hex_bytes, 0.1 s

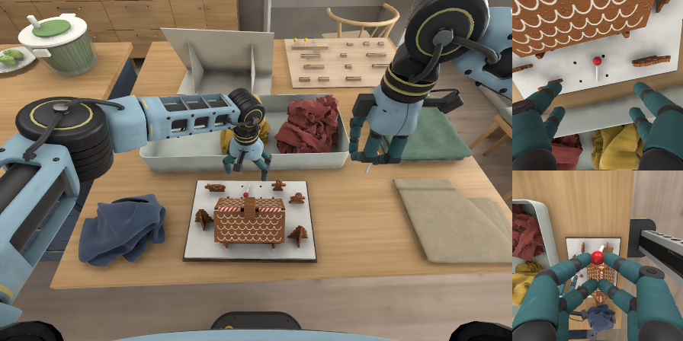R 197 335 273, 0 100 0, 0 0 -100, 12, tips 19 -14 131, 19 14 130, -19 7 128, -19 -7 129. L -24 562 396, 0 100 0, -97 0 24, 87, tips 19 51 131, 19 -52 132, -19 -52 132, -19 52 132. Base. Head 0 55. Camera 685, 0 82 57, 100 0 0

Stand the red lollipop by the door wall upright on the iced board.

800800800800800800FFF8008008008008008008008008008008008008327FA82E8008008006268007D97FF8008288008008228008007CE7FF800800800800800
